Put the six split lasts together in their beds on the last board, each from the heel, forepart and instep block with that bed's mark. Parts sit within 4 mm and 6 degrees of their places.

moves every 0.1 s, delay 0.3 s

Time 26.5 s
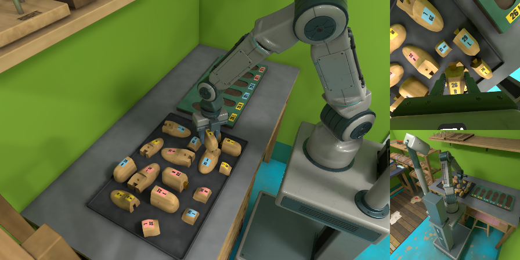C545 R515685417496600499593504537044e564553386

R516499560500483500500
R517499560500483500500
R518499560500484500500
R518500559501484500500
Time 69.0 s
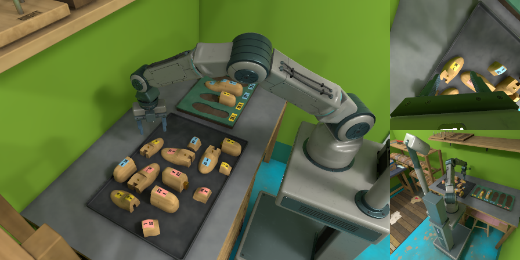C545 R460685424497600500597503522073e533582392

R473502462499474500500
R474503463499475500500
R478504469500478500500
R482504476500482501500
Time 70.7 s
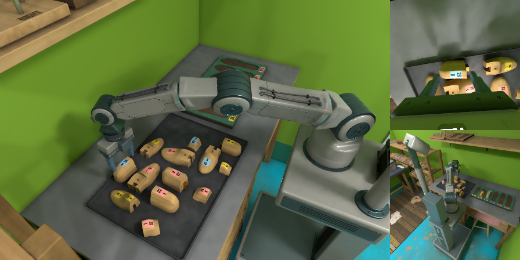C545 R439689393497600497557503582085e524603387

R500527499
R500524501
R500516501
R500508500
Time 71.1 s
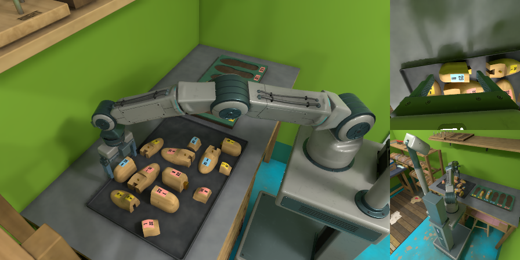C545 R439695393498600498556503583103e523607386

R500505500
R500503500
hold
hold
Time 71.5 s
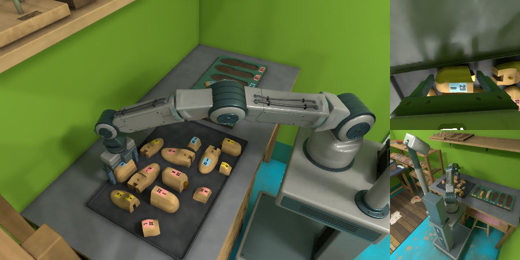C545 R439703393498600498556503583103e522611386

hold
R500500500500500500485
hold
hold
hold
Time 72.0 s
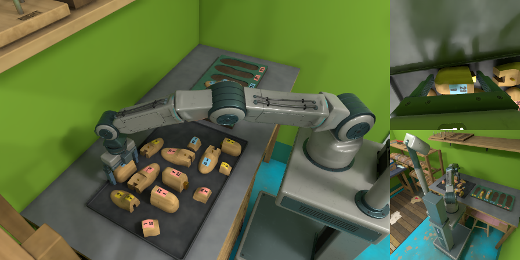C545 R439703393498600498556503583103e522611386

hold
R501500501500500500497
hold
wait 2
R501490501
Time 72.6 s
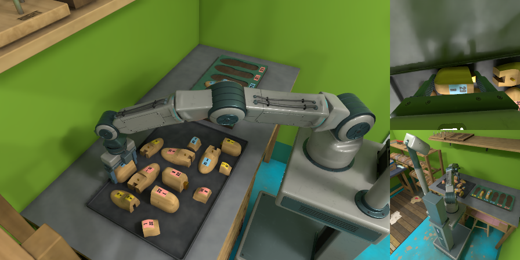C545 R439703393498600498556503583090e522611386

R503479502500499500500
R508465509500497500500
R515458517500494500500
R524460528500490500500e518452505
R532468536500486500500e521452509
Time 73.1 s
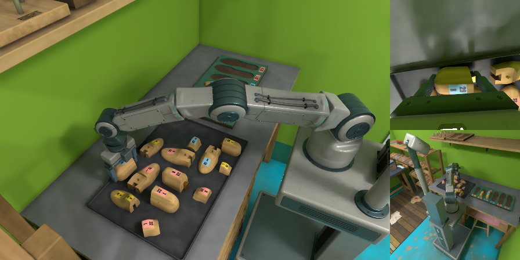C545 R439700393498600498555503583090e522608386

R537478543500485500500e522456515
R540486547500484500500
R541493547500484499500
R541497546500483499500
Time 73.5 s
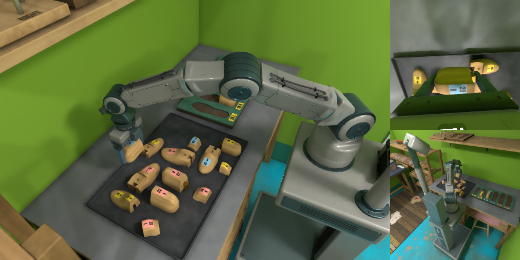C545 R448684404497600498543503590090e529589389

R540498546500483500500
R541496545500484500500
R542496545500484500500
R541497545501483499500
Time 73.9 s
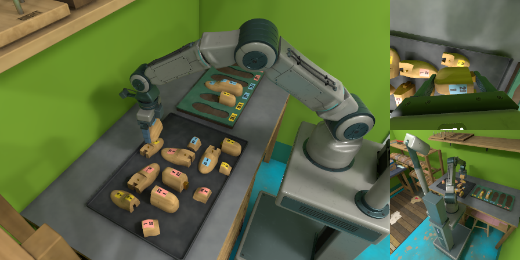C545 R465681423498600497521503598090e539575398

R540497546501483499500
R539497546500484500500e518488524
R539498545500484500500
R539498545500484500500
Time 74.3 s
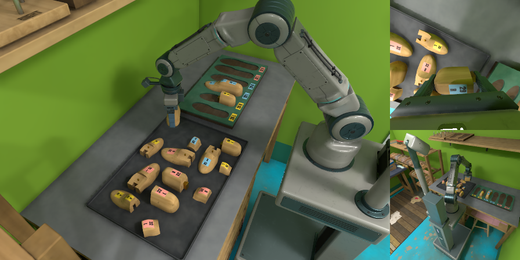C545 R483680443499600497497503600090e548566409

R540497545500483500500
R541496547500483500500
R540496546500484499500
R539495545500484499500
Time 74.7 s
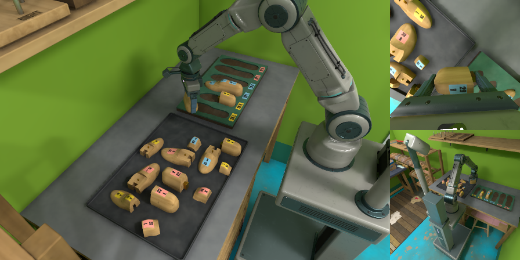C545 R499679462499600497473503596090e556561419

R539496545500483500500
R540496545500483500500
R540496546501484500500
R541498546501484500500e517503523
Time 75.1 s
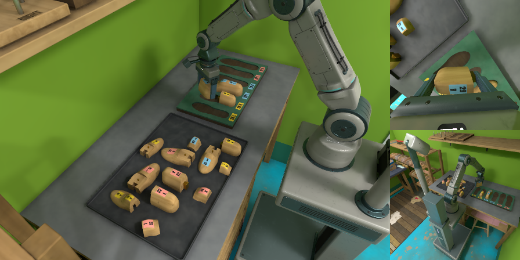C545 R516677481501600497451503587090e564559431

R541501546500484500500
R540505545500484500500
R538511544500484500500
R536519541500484500500
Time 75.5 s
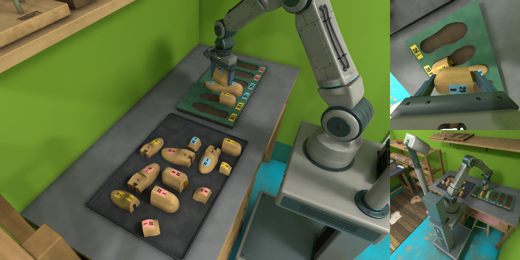C545 R533676500501600497432503573090e573559441

R528528533500487500500
R521533524501491500500
R512529514501495500500
R506521507
